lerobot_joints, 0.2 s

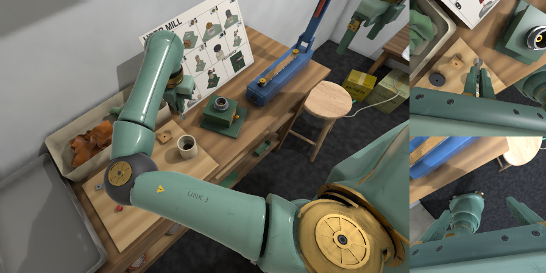R joints 137 55 -101 119 154 -118 103, 424 -238 245, 0 0 -100, 0 -100 0, 110. L joints 101 47 -79 90 131 -123 43, 565 284 141, 0 0 -100, -67 -74 -1, 7. Torso joints 229. Base. Camera 158 376 641, 47 -19 -86, -48 -87 -7
{"right_j1.pos": 136.6, "right_j2.pos": 55.1, "right_j3.pos": -101.0, "right_j4.pos": 119.1, "right_j5.pos": 154.3, "right_j6.pos": -117.6, "right_j7.pos": 102.9, "right_grip.pos": 100, "left_j1.pos": 100.9, "left_j2.pos": 47.3, "left_j3.pos": -79.1, "left_j4.pos": 89.6, "left_j5.pos": 131.1, "left_j6.pos": -123.4, "left_j7.pos": 42.8, "left_grip.pos": 6, "t1.pos": 229.0, "forward.pos": 0.0, "left.pos": 0.0, "turn_left.pos": 0.0}

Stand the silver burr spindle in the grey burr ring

{"right_j1.pos": 136.6, "right_j2.pos": 55.2, "right_j3.pos": -101.0, "right_j4.pos": 119.1, "right_j5.pos": 154.2, "right_j6.pos": -117.6, "right_j7.pos": 102.9, "right_grip.pos": 100, "left_j1.pos": 105.4, "left_j2.pos": 42.0, "left_j3.pos": -82.6, "left_j4.pos": 90.8, "left_j5.pos": 134.4, "left_j6.pos": -123.0, "left_j7.pos": 54.5, "left_grip.pos": 0, "t1.pos": 229.0, "forward.pos": 0.0, "left.pos": -0.1, "turn_left.pos": 0.0}
